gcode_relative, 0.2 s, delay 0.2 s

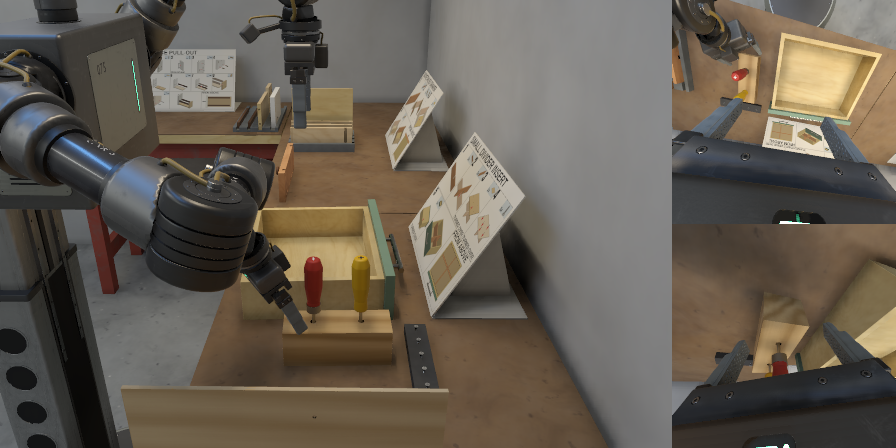R 428 -173 922, 35 21 -91, -51 86 0, 104. L 457 -23 1230, 0 0 -100, 0 100 0, 110. Base. Camera 531 -995 1469, -1 91 -42, 100 2 0

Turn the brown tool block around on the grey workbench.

T1 G91 G1 X4.4 Y3.1 Z-23.7 A0.0 B0.0 C-3.7 S104.0
